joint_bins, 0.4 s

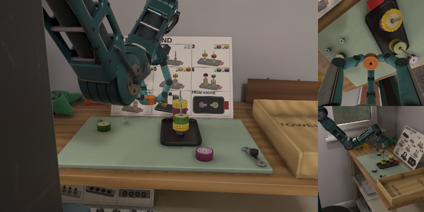R joints 20 30 95 29 -96 141, 552 -117 123, 0 0 -100, -87 -49 0, 35, tips 0 -26 152, 23 13 152, -21 12 152. Torso joints 714. Camera -232 -166 331, 96 3 -28, 3 -100 0

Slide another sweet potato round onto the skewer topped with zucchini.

140 141 137 134 107 136 34 128 128 128 128 128 128 128 128 128 128
